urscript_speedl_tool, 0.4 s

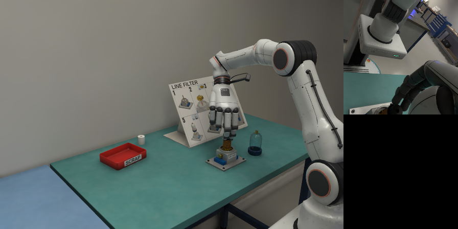R 222 488 1174, -2 100 -2, 0 -2 -100, 21, tips 22 44 177, 34 87 178, 9 87 179, -14 57 93, -30 55 84. Base. Camera 614, 0 33 94, 100 0 0

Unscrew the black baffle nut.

speedl(in_tool([0.000, 0.004, -0.001, -0.01, 0.07, -1.89]), a=5)
rq_move(247)
set_thumb([0.006, 0.037, -0.014])
set_index([-0.003, -0.018, -0.008])
set_middle([-0.002, -0.022, -0.009])
set_ring([0.000, 0.000, -0.014])
set_little([0.003, 0.001, -0.014])
set_base([0.000, 0.000, 0.000])
